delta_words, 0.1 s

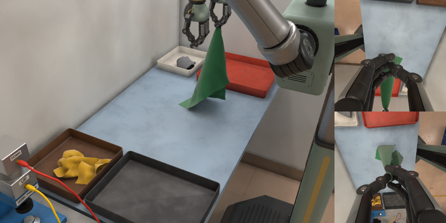R 214 510 1408, 0 100 0, 88 0 -48, 0, tips 0 -7 143, 23 -3 144, 0 9 148, -23 -2 144. L 102 508 1196, 0 100 0, -88 -1 47, 0, tips 0 3 143, 23 1 144, 0 -7 147, -23 1 144. Base. Camera 933, 0 56 83, 100 0 0

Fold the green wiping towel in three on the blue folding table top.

R right 17 up 21 near 9 tipaway 0t500507497i500501500m500490496r500500499 L right 15 up 21 near 8 tipaway 0t500494497i500500500m500507497r500500501 B500500500
